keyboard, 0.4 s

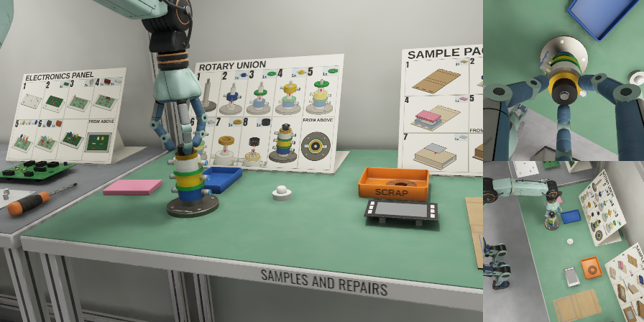R -135 214 879, 0 100 0, 97 0 -23, 42, tips 0 -29 147, 25 14 147, -25 15 147. Camera 352, -3 28 96, 100 9 0

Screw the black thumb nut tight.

> q44 x1
